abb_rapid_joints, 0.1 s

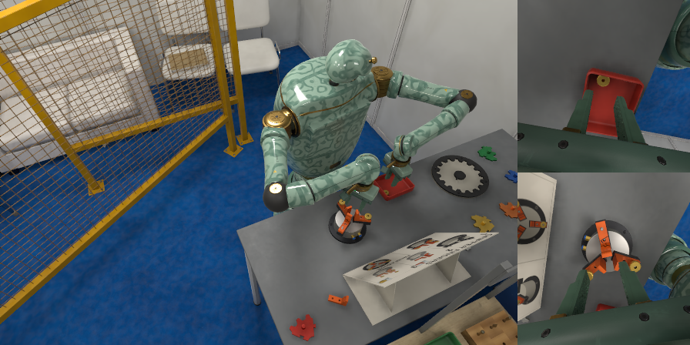R joints 99 37 -83 118 -125 120 108, 402 -129 1054, 0 -1 -100, -92 -39 1, 42. L joints 100 37 -103 129 -125 96 -35, 350 125 957, 0 0 -100, -99 13 0, 30. Torso joints 335. Base. Camera 827 -711 2093, -55 28 -79, 50 86 -5
T_ROB_R: MoveAbsJ [99.0,36.9,-83.0,117.8,-125.3,119.6,107.6], vmax, fine, tool0;
T_ROB_R: g_MoveTo 41.8;
T_ROB_L: MoveAbsJ [99.5,37.3,-103.1,128.7,-124.5,95.7,-34.7], vmax, fine, tool0;
T_ROB_L: g_MoveTo 30.4;
Set_torso [334.9];
Set_base [0.0,0.0,0.0];

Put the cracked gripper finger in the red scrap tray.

T_ROB_R: MoveAbsJ [93.6,38.1,-84.7,119.3,-128.8,115.3,110.3], vmax, fine, tool0;
T_ROB_L: MoveAbsJ [95.0,36.8,-106.3,127.0,-129.5,92.2,-33.0], vmax, fine, tool0;
Set_base [0.1,0.1,0.0];
